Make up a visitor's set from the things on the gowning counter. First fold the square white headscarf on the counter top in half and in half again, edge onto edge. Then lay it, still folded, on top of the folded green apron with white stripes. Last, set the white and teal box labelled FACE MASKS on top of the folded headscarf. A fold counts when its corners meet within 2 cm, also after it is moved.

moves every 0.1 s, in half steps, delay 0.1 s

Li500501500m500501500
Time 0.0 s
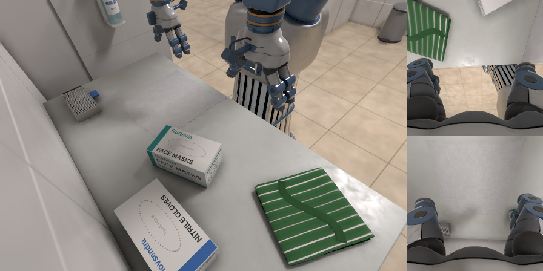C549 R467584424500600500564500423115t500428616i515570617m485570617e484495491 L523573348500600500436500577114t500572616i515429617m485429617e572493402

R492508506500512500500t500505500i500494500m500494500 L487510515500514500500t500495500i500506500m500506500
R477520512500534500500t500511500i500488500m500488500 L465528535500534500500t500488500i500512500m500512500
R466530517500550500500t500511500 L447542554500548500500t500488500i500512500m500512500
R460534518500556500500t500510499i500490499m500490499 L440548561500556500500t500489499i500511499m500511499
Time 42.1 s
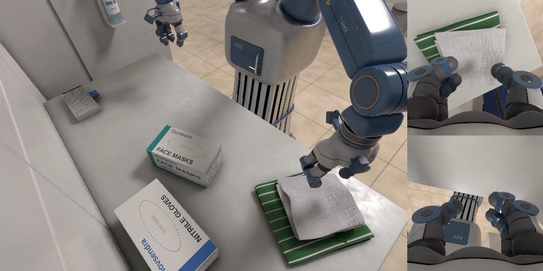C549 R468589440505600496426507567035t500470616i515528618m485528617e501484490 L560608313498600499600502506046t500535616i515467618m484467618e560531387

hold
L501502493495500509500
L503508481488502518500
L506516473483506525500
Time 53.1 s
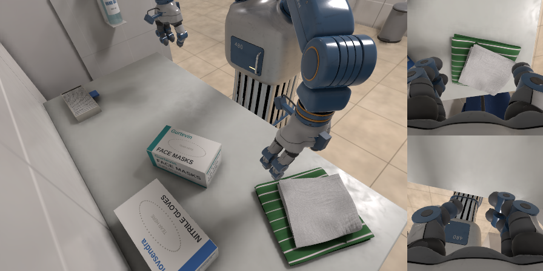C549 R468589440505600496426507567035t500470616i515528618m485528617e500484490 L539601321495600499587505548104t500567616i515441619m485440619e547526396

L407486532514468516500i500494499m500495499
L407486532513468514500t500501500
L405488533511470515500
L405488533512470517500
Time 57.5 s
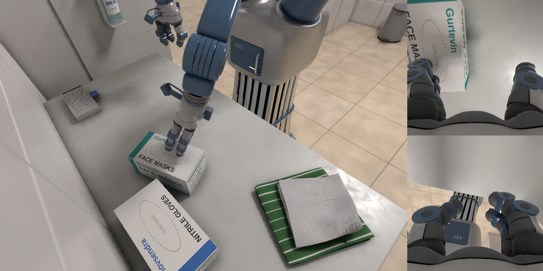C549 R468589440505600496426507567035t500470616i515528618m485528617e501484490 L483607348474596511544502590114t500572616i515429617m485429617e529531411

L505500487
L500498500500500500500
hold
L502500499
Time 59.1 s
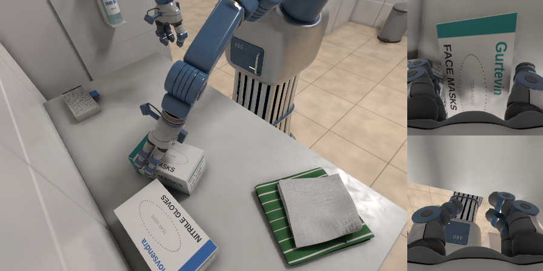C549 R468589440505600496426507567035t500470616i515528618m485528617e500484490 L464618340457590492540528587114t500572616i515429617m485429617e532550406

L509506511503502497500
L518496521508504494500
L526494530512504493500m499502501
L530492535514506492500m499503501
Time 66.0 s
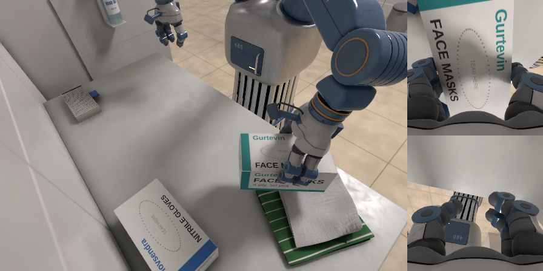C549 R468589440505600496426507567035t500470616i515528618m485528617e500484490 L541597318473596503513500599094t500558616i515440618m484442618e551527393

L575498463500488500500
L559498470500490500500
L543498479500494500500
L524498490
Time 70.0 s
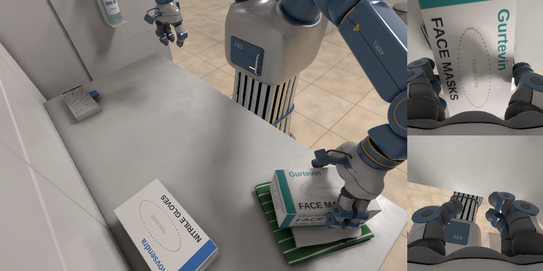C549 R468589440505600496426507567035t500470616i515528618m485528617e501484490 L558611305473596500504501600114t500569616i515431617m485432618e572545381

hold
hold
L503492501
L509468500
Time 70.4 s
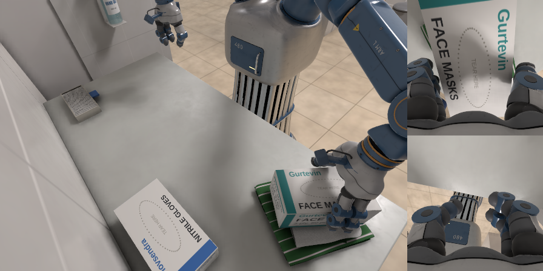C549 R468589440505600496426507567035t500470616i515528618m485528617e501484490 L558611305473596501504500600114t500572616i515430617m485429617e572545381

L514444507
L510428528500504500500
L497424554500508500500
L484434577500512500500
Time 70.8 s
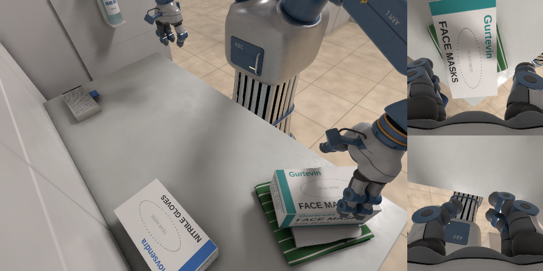C549 R469589440505600496426507567035t500470616i515528618m485528617e501484490 L560598309472596501505501600114t500572616i515430617m485429617e568535383

L477448593500516500500
L475458592502516499500
L479468577502512499500
L488482542
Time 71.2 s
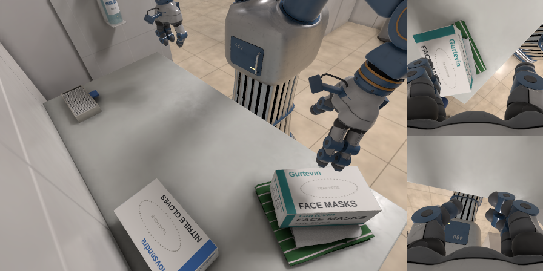C549 R468589440505600496426507567035t500470616i515528618m485528617e501484490 L555588327472596503516501599114t500571616i515430617m485429617e554515396

hold
hold
hold
hold
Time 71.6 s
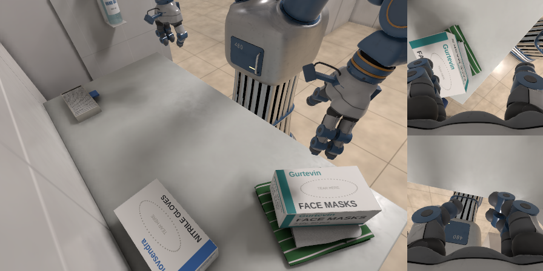C549 R468589440505600496426507567035t500470616i515528618m485528617e501484490 L554586330473596504517501599114t500571616i515430617m485429617e551511400

hold
hold
hold
hold
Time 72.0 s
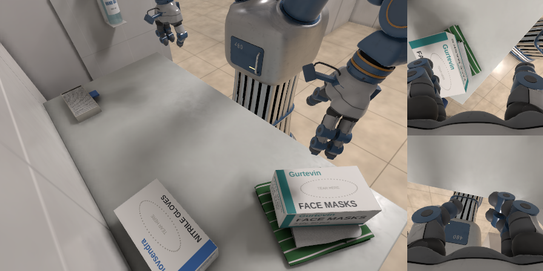C549 R468589440505600496426507567035t500470616i515528618m485528617e501484490 L554586330473596504517501599114t500571616i515430617m485429617e551511400

hold
hold
hold
hold
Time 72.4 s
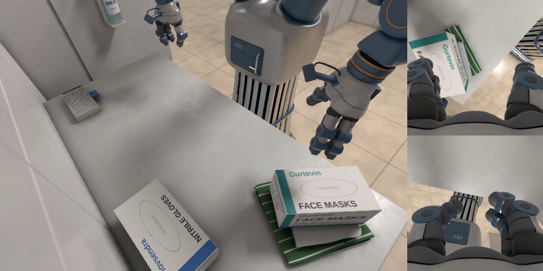C549 R468589440505600496426507567035t500470616i515528618m485528617e501484490 L554586330473596504517501599114t500571616i515430617m485429617e551511400

hold
hold
hold
hold
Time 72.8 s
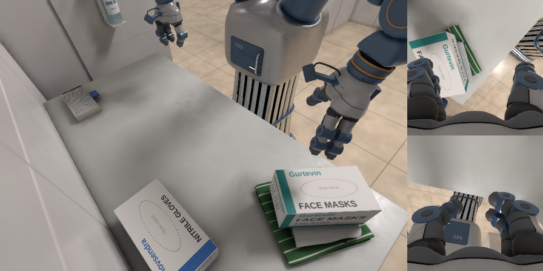C549 R468589440505600496426507567035t500470616i515528618m485528617e501484490 L554586330473596504517501599114t500571616i515430617m485429617e551511400

done
